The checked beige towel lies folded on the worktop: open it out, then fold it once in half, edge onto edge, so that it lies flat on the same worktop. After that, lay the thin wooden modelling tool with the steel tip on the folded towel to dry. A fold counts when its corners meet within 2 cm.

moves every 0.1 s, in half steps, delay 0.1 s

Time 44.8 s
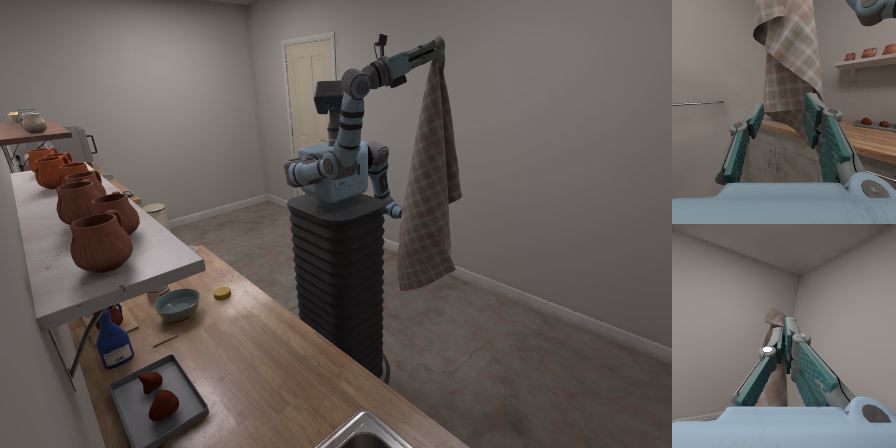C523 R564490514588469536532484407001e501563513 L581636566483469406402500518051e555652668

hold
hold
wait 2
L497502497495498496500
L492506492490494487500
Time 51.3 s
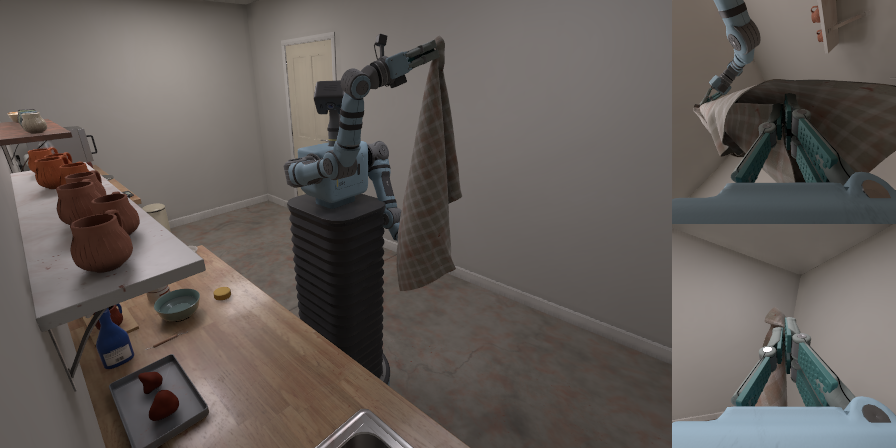C523 R564490514588469536532484407001e501563513 L558636527454434440480573435002e555647607

R492500492491504500500 L505494502504504502500
R485502485482508501500 L513490506505508502500
R478502480474512499500 L518486508508512506500
R474502475467516501500 L524484511510514507500
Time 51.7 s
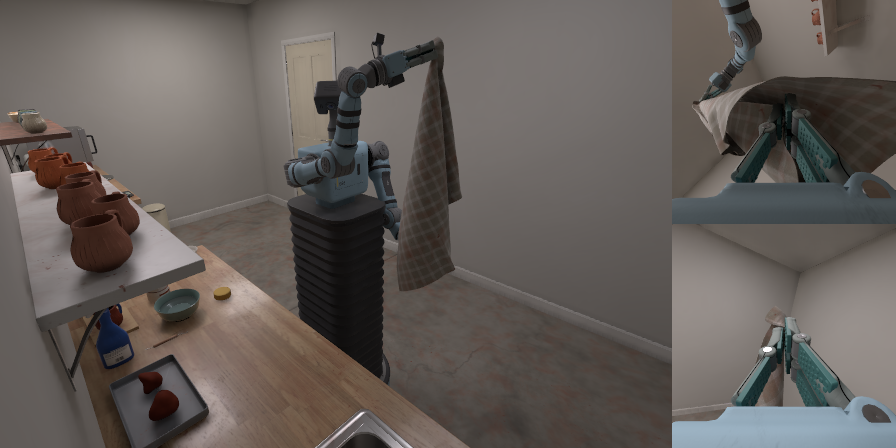C523 R562490512590473535528476407001e500562513 L560634528452436440476575438002e556647608

R472504470464518502500 L526482511512516508500
R470504469462518501500 L527482512512516508500
R472504470464518502500 L528482510511516509500
R472504470462518501500 L528482510511516509500
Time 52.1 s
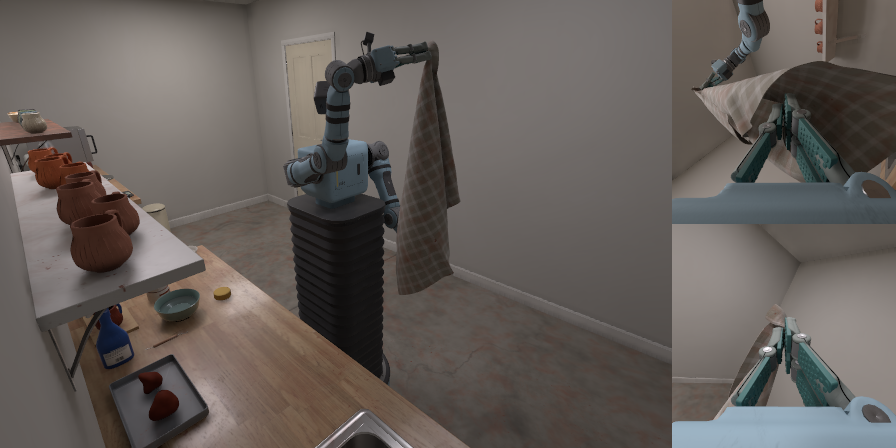C523 R556491505594481529518452414001e495558511 L565631530449439440466579448002e560647610

R472506470462518501500 L528482510512516508500
R470504469462518503500 L527482512512518508500
R470504469462518503500 L527480512512518508500
R471506472464518502500 L526480510511516509500
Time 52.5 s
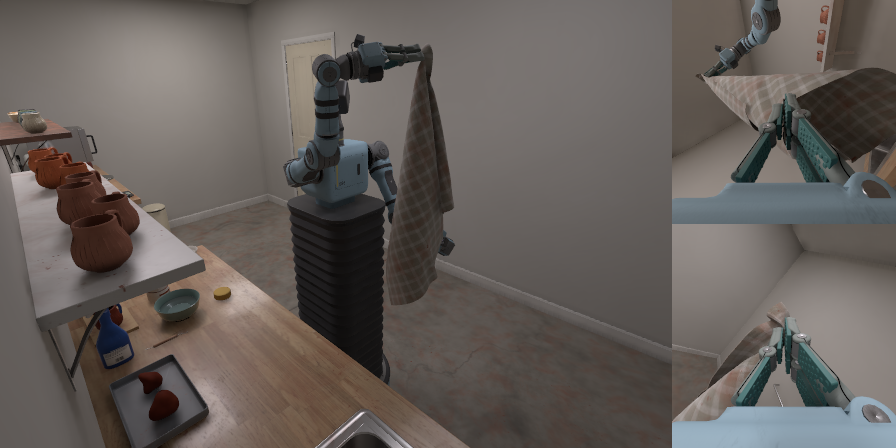C523 R550492499597489521508431428001e489554511 L571627532445441441456581460002e565646611

R471508472464518502500 L527480508512516508500
R472508470462518501500 L527478508512516508500
R469508467462518501500 L525478507512518508500
R468510468464516502500 L524478504511516509500
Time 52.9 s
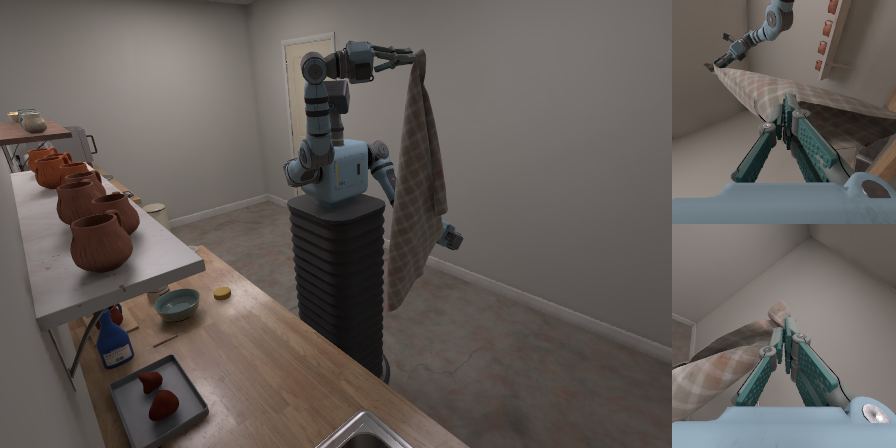C523 R544494493599494511501415448001e485553509 L577623534441443443448581473002e571643611

R465512465463516503500 L527476503514516508500
R460516458464516508500 L530468502519518511500
R452520450466516513500 L532460501525518513500
R445524447465516515500 L534456498528516515500
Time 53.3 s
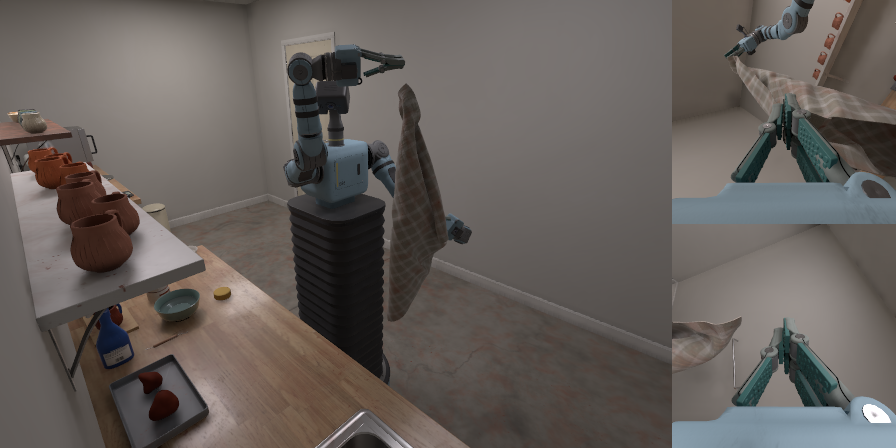C523 R536497484600499500500404472000e480553508 L583617535437446444440579490002e576639610

R445526447467516516500 L532454497528516515500
R463518464478510510500 L521468498517510512500
L509486500
L502498501501500503500
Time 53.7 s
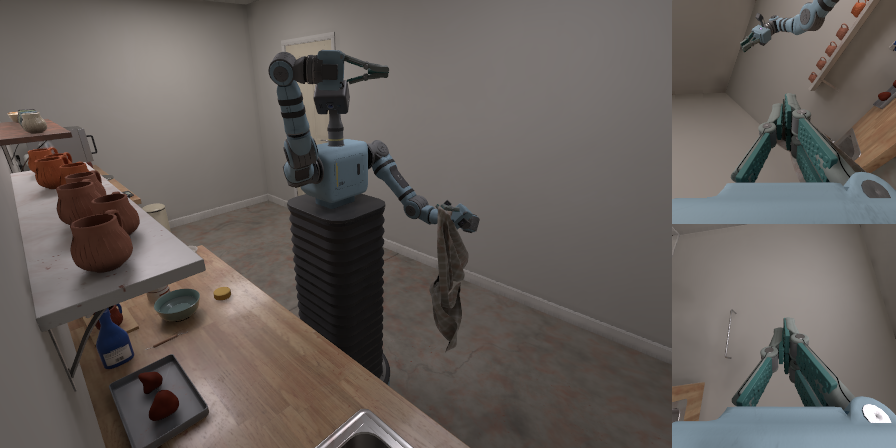C523 R527501475599507492506401490000e474551507 L588610534436450441434575508002e582636610

hold
hold
hold
hold
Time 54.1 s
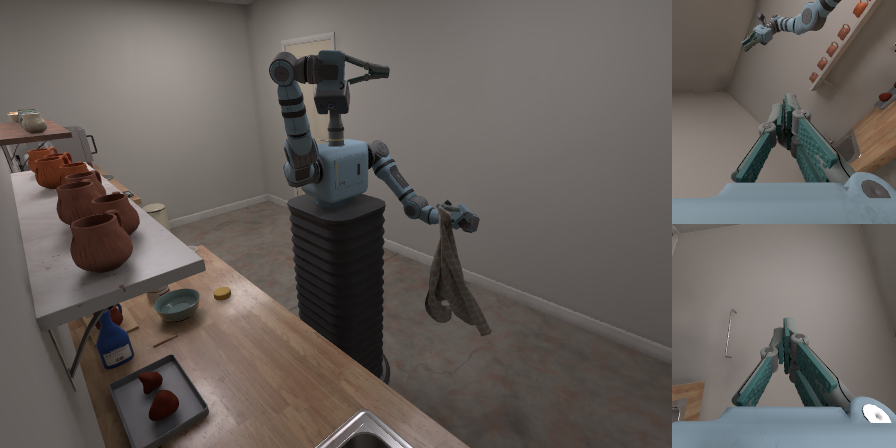C523 R528501476599507491506401490000e474551507 L588610534437450441433574508002e581636610

hold
hold
hold
hold
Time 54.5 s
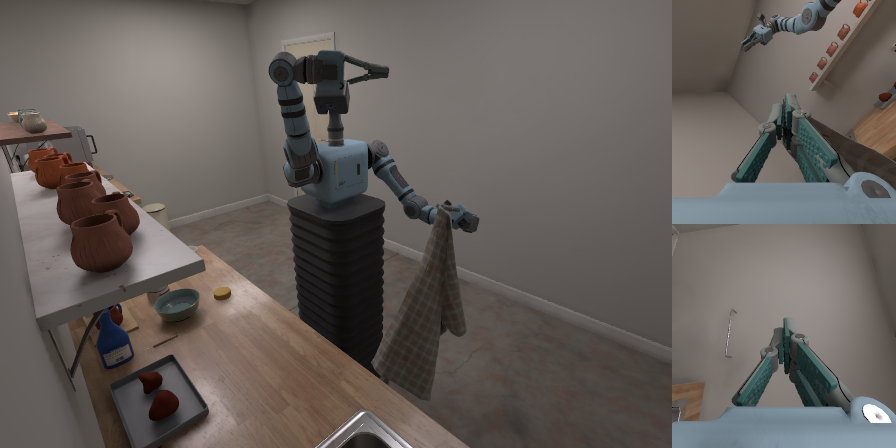C523 R527501476599507491506401490000e474551507 L588610534437450441434574508002e581636610

hold
hold
hold
hold
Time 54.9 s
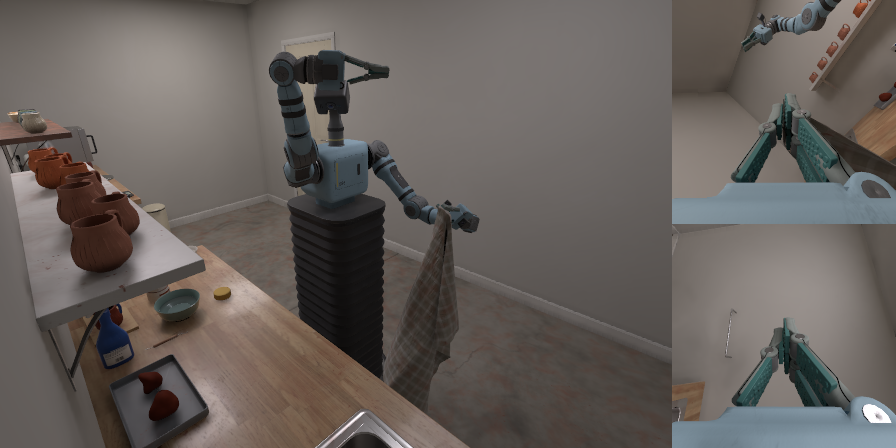C523 R528501476599507491506401490000e474551507 L588610534437450441434574508002e581636610

hold
hold
hold
hold
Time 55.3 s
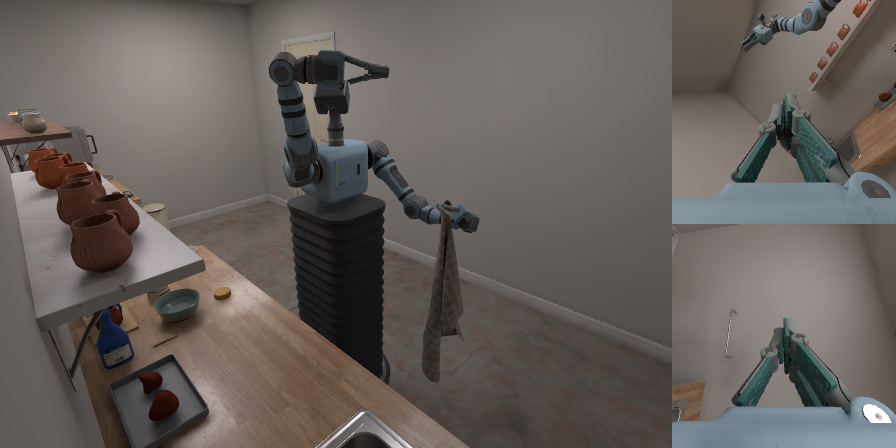C523 R527501476599507491506401490000e474551507 L588610534437450441434574508002e581636610

hold
hold
hold
hold
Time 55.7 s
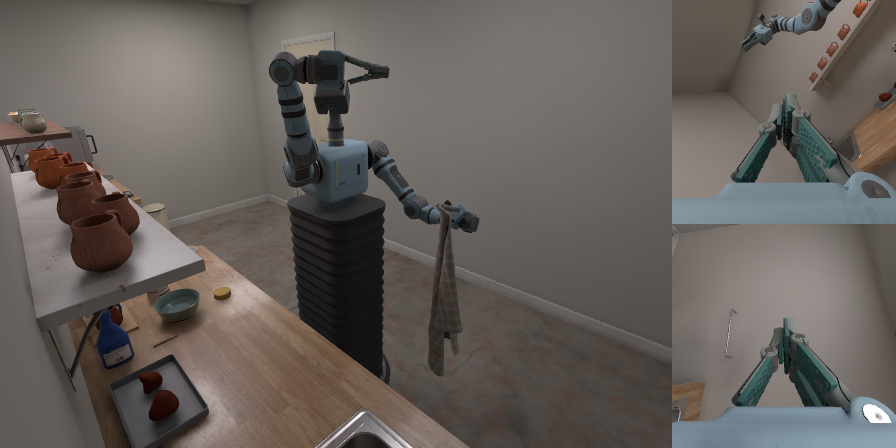C523 R527501476599507491506401490000e474551507 L588610534437450441434574508002e581636610

hold
hold
hold
hold
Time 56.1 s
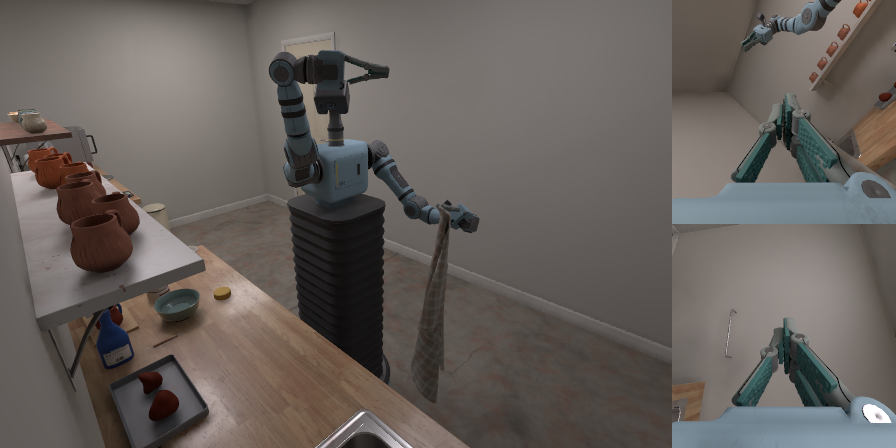C523 R527501476599507491506401490000e474551507 L588610534437450441434574508002e581636610

hold
hold
R498506499503498499500 L500492500502500501500
R497516497507496499506 L500484500504502500500
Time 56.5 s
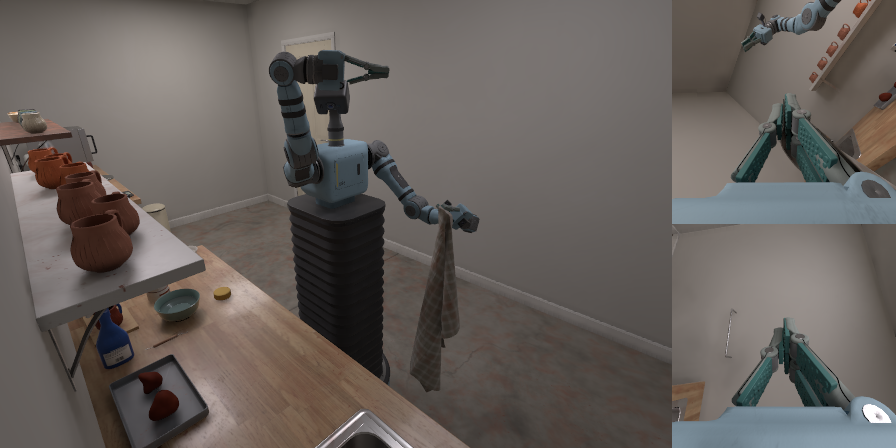C523 R527501476599507491506401490000e474551507 L588610534437450441433574508002e581636610

R492530492515494496500 L501474498508504501500
R490544489522492495508 L502462496512506503500
R485558485529488493500 L502448495516506503500
R484566482534486493503 L502436495521508503500
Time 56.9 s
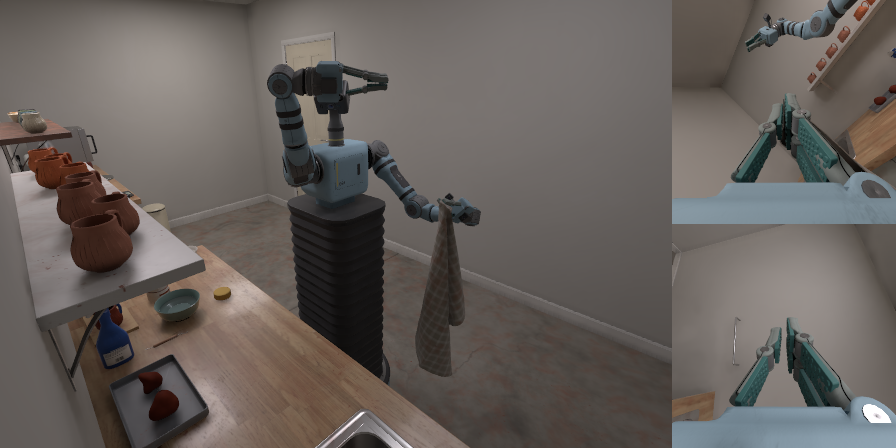C523 R526508474600504496504402478006e472558504 L588603534435454439433573516002e582635610

R484570482536484492500 L502428495524508504500
R485572485536484492503 L502424495524510504500
R485570485536484494500 L502422495524510504500
R485570485536484494500 L502420495526510505500
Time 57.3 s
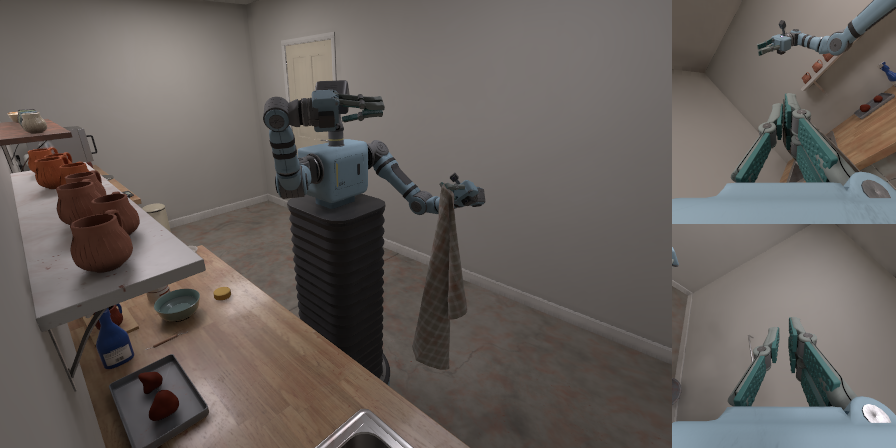C523 R523523470600498506501411455012e466572500 L589589532432464437434567532002e587631609

R486570487536484492500 L501418494526508505500
R487570490535484491505 L499420493524508506500
R487570494536484492500 L495418491523506508500
R488570497534486493504 L495418491522504510500
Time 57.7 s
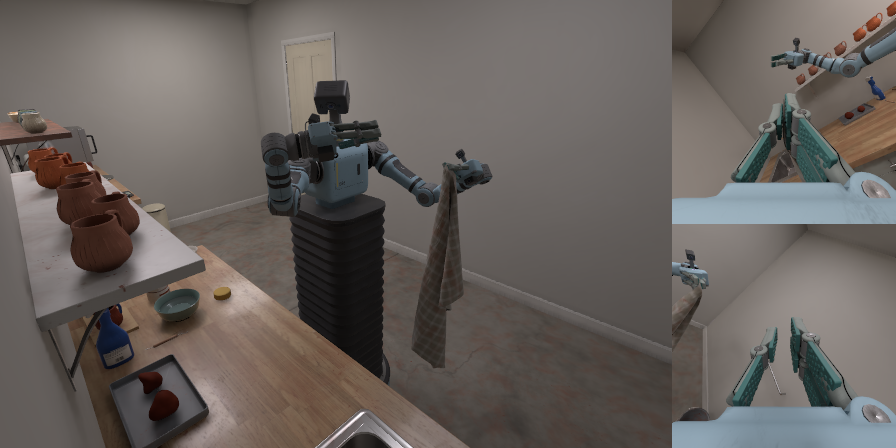C523 R520537468598489515502424435017e460586499 L589572531429473435434558548002e592620604

R490576502530486496500 L492416492520500513500
R491580509525486498504 L492418492518498514500
R492590518522486501500 L490418493515496515500
R493600525520484504504 L490418493515496515500
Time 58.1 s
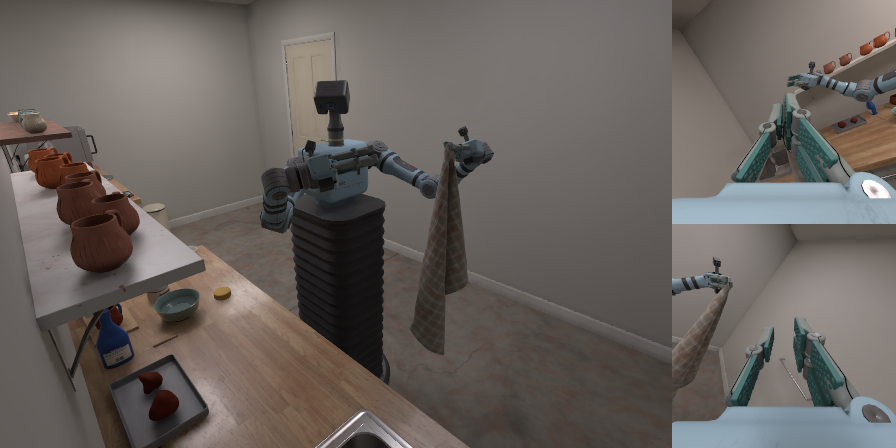C523 R518552468596482521506439421025e452599501 L588556528430477432430545556002e595610600

R494606532517484505500 L488418492514494517500
R498608539517484505505 L488418492516494518500
R500608544517486505500 L486418492517494516500
R499604546517486505504 L488420492515496515500
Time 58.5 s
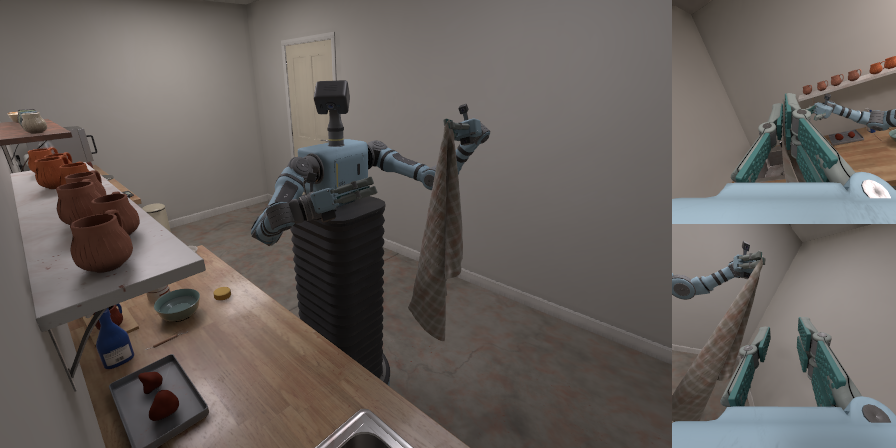C523 R518574475594481527515451414035e443611507 L585539527435478427424530558002e596600596

R498604549517484505500 L487420494512494516500
R499602552517484505504 L487420494509494515500
R502598555520490504500 L485420494504494515500
R502596560521496503500 L485418494502492514500
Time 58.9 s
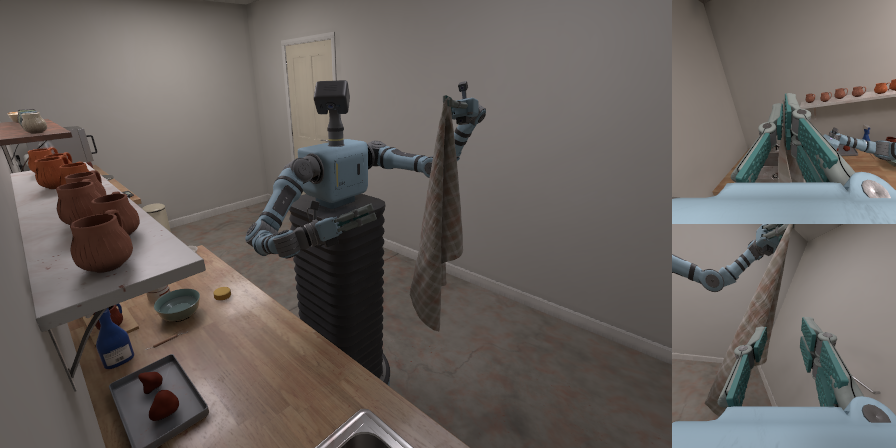C523 R518595484592479533524463410043e436621515 L582522525439478424420517558002e595588592

R500594564521506503500 L485420495500490515500
R500590568522514501504 L485420495498492514500
R501586572523518502500 L484420497496492514500
R502584575525520502500 L484418497496492514500
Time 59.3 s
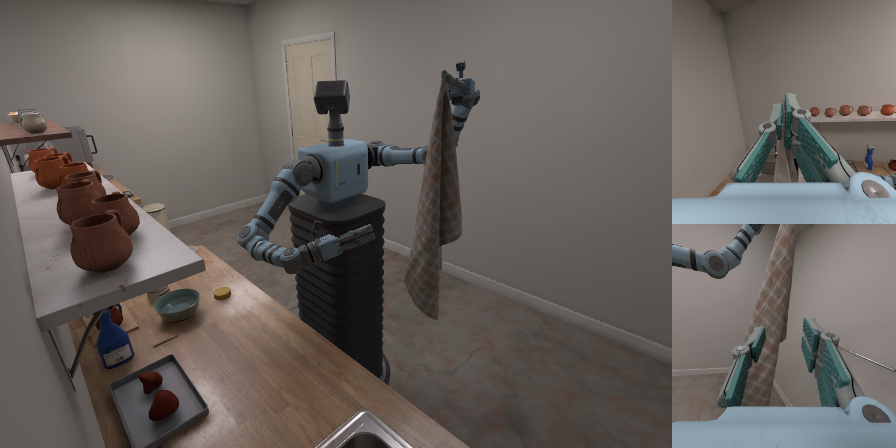C523 R518614497594474523517479404047e425628527 L579506523445473421417509554002e592576590

R502576569522518501500 L486426496497490512500
R503570563519516502503 L489432495499492513500
R501556551514512502500 L491444496498492510500
R501544542513510501500 L493454497499494508500
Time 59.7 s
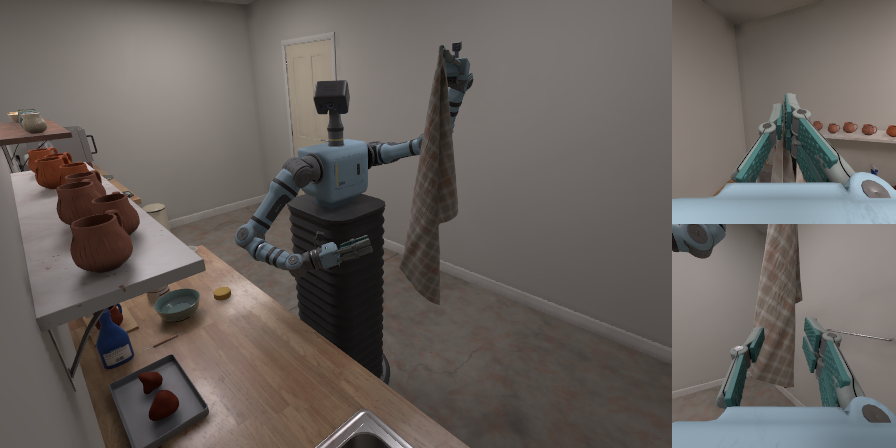C523 R519629510596472505504494400050e418635543 L576491523452468418414503550002e588565589

R502530529508506501500 L495468498499496506500
R502518516505502502500 L499480497498496504500
R501510507 L501490498
hold
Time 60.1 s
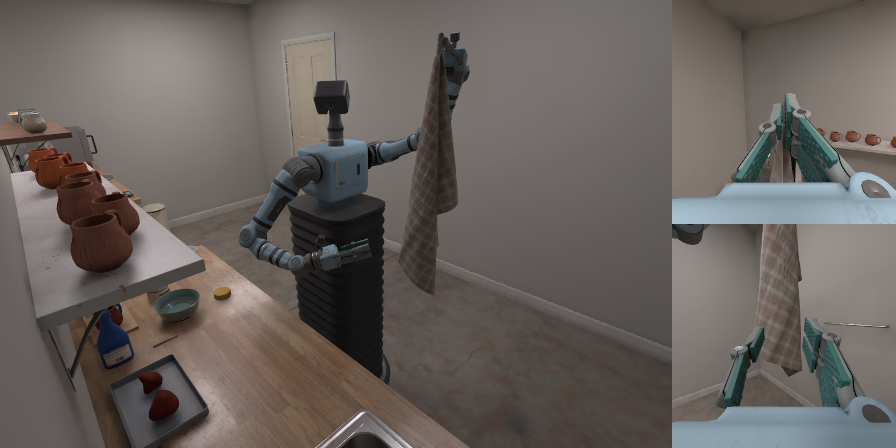C523 R519634516596472499499500400050e418639553 L575485522455466417412500548002e586559589

hold
hold
hold
hold
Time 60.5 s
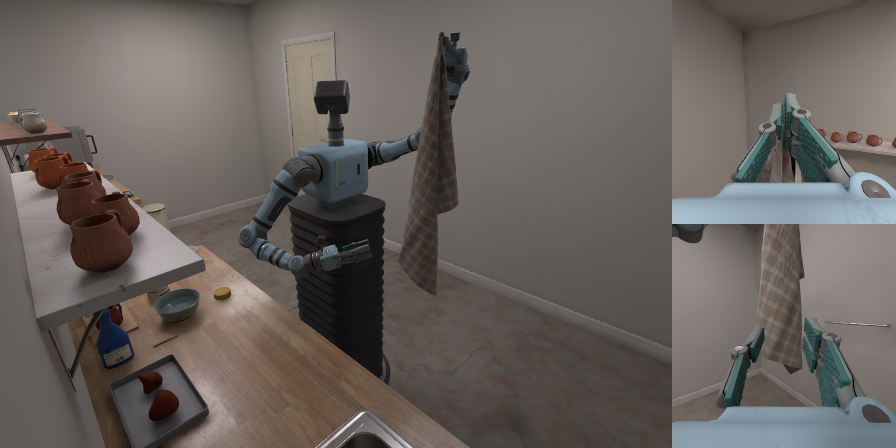C523 R519635516596473500500500400050e418639553 L575485522455466417412500547002e586559589

hold
hold
hold
hold
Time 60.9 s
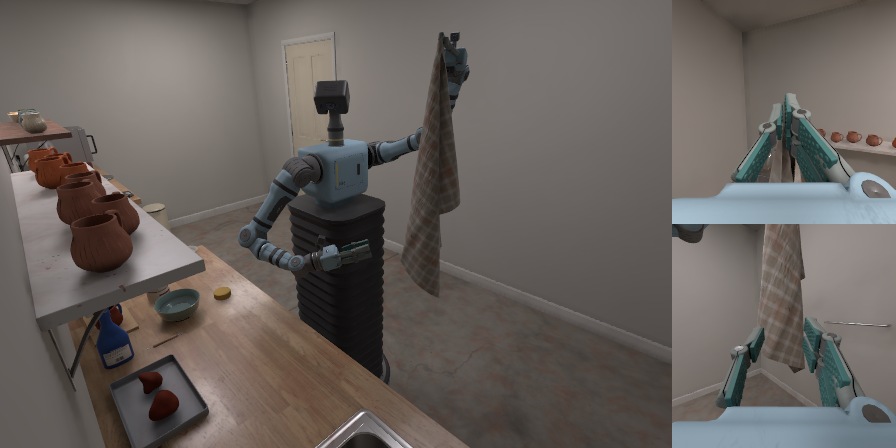C523 R519635516596473500500500400050e418639553 L575485522455466417412500547002e586559589

hold
hold
hold
hold
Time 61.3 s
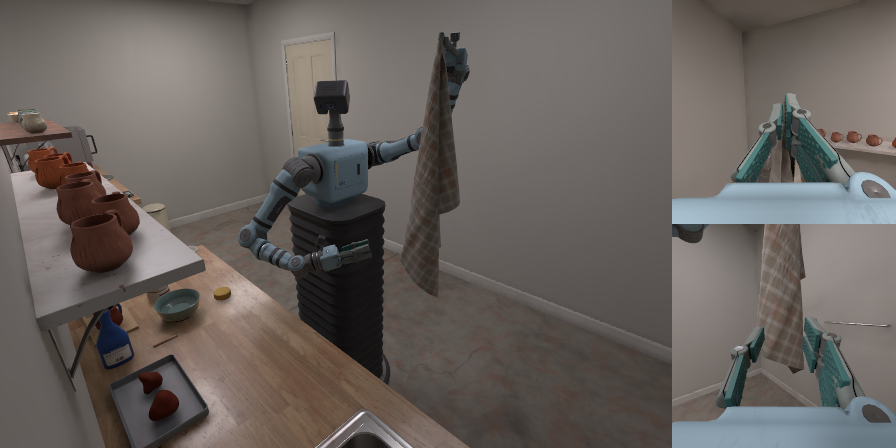C523 R519635516596473500500500400050e418639553 L575485522455466417412500547002e586559589

hold
hold
hold
hold
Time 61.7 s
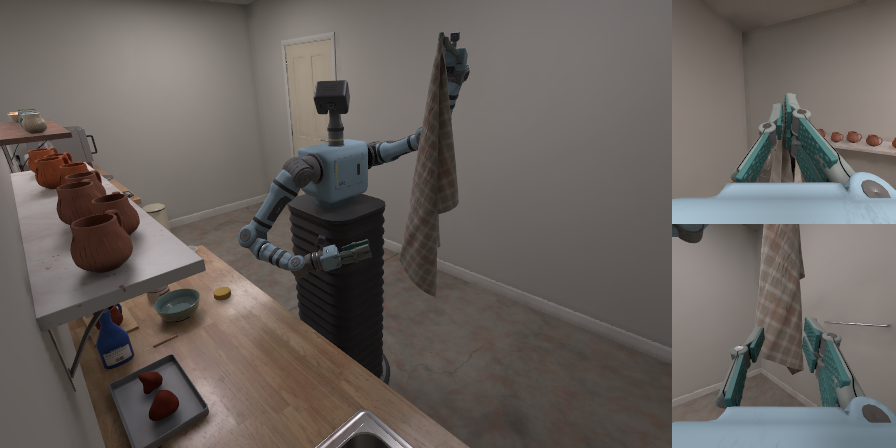C523 R519635516596473500500500400050e418639553 L575485522455466417412500547002e586559589

hold
hold
hold
hold
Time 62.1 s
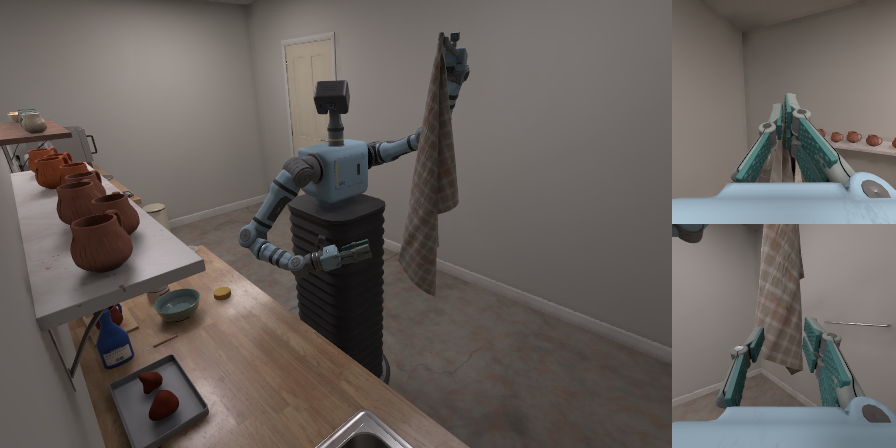C523 R519635516596473500500500400050e418639553 L575485522455466417412500547002e586559589

hold
hold
hold
hold
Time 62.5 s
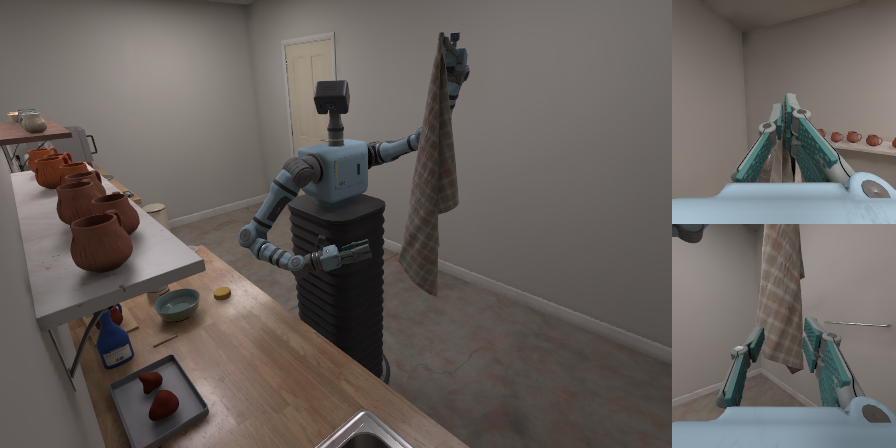C523 R519635516596473500500500400050e418639553 L575485522455466417412500547002e586559589

hold
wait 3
R502502501496502498500 L498500499
R503504503495504498500 L495500496499500502500
R503506503490506498500 L493500495
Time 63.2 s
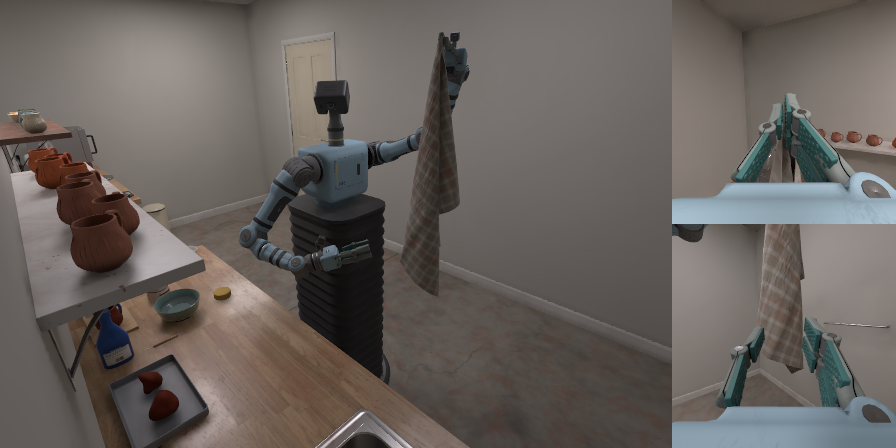C523 R519635516596472499499499400050e418639554 L575485522455466417412500547002e586559589

R505510504484510497500 L492498492
R508516506478514495500 L491498491
R510520507473516492500 L489498491
R512522508470518493500 L489498491
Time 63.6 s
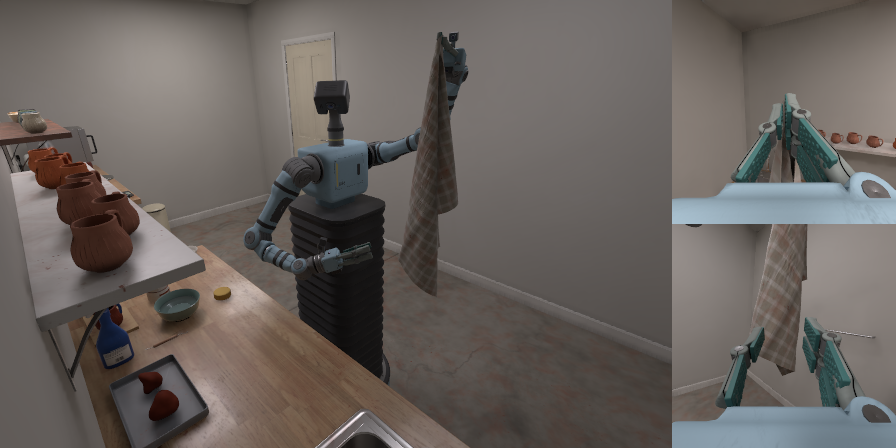C523 R521637517595468495491487401050e421643558 L573485520455465417412500547002e584559588

R512522508468518494500 L490498489499500502500
R512522508468518494500 L490498489
R512524508468518494500 L490500489
R512524508468518493500 L489498491
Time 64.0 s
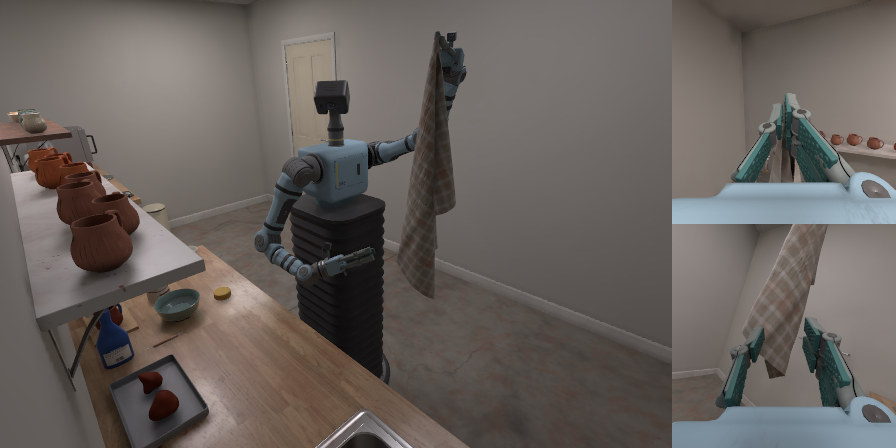C523 R523642518592462491476466409050e429648565 L571484518456465418412500548002e583559587

R510524507468518493500 L489498491
R512524508468520494500 L487498490497500501500
R511522509468520494500 L488500488
R511524509468518493500 L490500489
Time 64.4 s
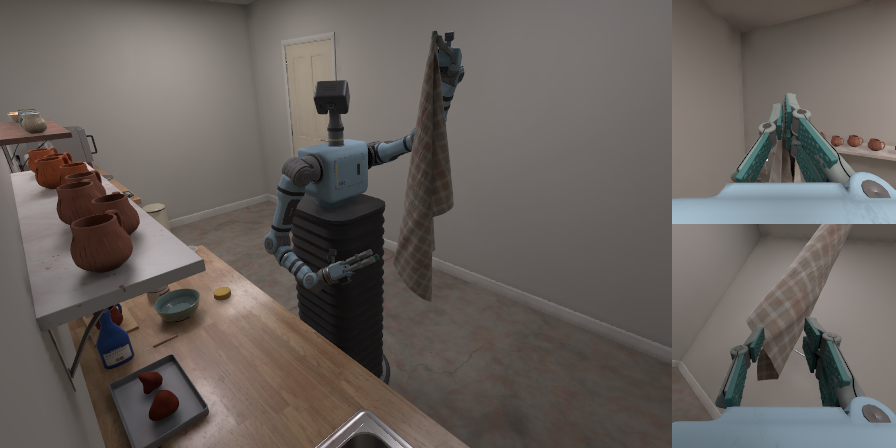C523 R526647520588454488462448424050e437653569 L568484516456464418412500548002e581559586

R512524508468518493500 L490498489
R512524508468518494500 L490498489
R512522508468520494500 L490498489
R512522508468520494500 L487500490499500502500
